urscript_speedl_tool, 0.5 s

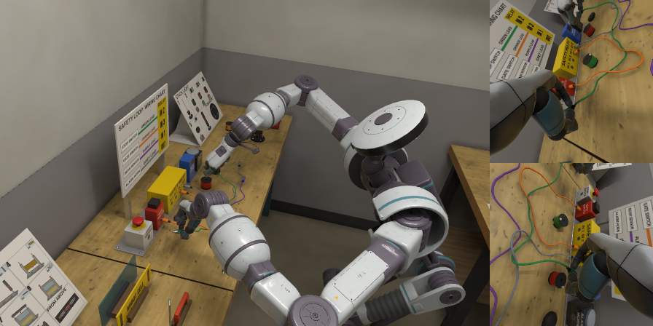R -61 921 1393, -20 86 48, -72 20 -66, 1, tips 24 43 133, 27 72 136, 9 56 79. L -152 934 1011, -39 91 -10, 36 5 -93, 1, tips 24 -43 133, 27 -72 135, 9 -56 79. Base. Camera 1838, 4 53 85, 100 -8 0

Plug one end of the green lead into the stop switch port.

speedl(in_tool([0.019, 0.186, -0.038, -0.13, -0.10, -0.70]), a=5) # right
rq_move(255) # right
set_thumb([0.000, 0.000, 0.000]) # right
set_index([0.000, 0.000, 0.000]) # right
set_middle([0.000, 0.000, 0.000]) # right
speedl(in_tool([-0.049, -0.041, 0.047, 0.32, 0.06, 0.64]), a=5) # left
rq_move(255) # left
set_thumb([0.000, 0.000, 0.000]) # left
set_index([0.000, 0.000, 0.000]) # left
set_middle([0.000, 0.000, 0.000]) # left
set_base([0.000, 0.000, 0.000])
